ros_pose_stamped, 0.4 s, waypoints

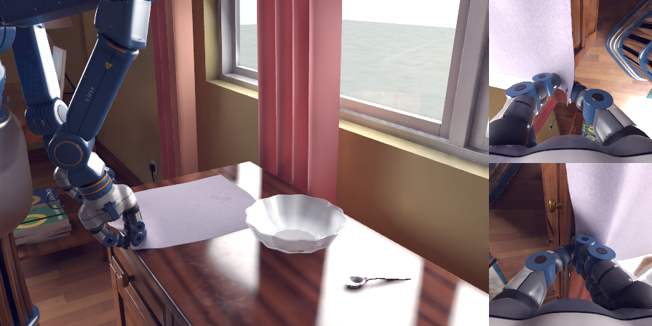R 76 -437 20, 22 -26 -94, 67 -66 34, 0, tips 0 -7 116, 15 10 120, -15 12 120. L 247 -265 16, 26 -21 -94, -66 68 -33, 16, tips 0 5 116, 15 -21 117, -15 -46 117. Camera -658 -856 483, 91 22 -35, 23 -97 0
right_pose: {position: {x: 0.0762, y: -0.4370, z: 0.0198}, orientation: {x: 0.910, y: 0.377, z: 0.051, w: 0.166}}
right_gripper: {position: 0.0000}
right_thumb: {thumb_x: 0.0000, thumb_y: -0.0067, thumb_z: 0.1156}
right_index: {index_x: 0.0148, index_y: 0.0097, index_z: 0.1203}
right_middle: {middle_x: -0.0147, middle_y: 0.0119, middle_z: 0.1198}
left_pose: {position: {x: 0.2473, y: -0.2655, z: 0.0164}, orientation: {x: -0.374, y: 0.912, z: -0.151, w: 0.081}}
left_gripper: {position: 0.0160}
left_thumb: {thumb_x: 0.0000, thumb_y: 0.0052, thumb_z: 0.1156}
left_index: {index_x: 0.0150, index_y: -0.0207, index_z: 0.1169}
left_middle: {middle_x: -0.0152, middle_y: -0.0460, middle_z: 0.1171}

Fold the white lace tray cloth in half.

right_pose: {position: {x: 0.0735, y: -0.4360, z: 0.0185}, orientation: {x: 0.909, y: 0.380, z: 0.049, w: 0.164}}
right_thumb: {thumb_x: 0.0000, thumb_y: 0.0001, thumb_z: 0.1114}
right_index: {index_x: 0.0149, index_y: 0.0019, index_z: 0.1163}
right_middle: {middle_x: -0.0151, middle_y: 0.0037, middle_z: 0.1154}
left_pose: {position: {x: 0.2465, y: -0.2638, z: 0.0170}, orientation: {x: -0.373, y: 0.912, z: -0.149, w: 0.081}}
left_gripper: {position: 0.0076}
left_thumb: {thumb_x: 0.0000, thumb_y: 0.0023, thumb_z: 0.1133}
left_index: {index_x: 0.0149, index_y: -0.0157, index_z: 0.1155}
left_middle: {middle_x: -0.0152, middle_y: -0.0410, middle_z: 0.1171}
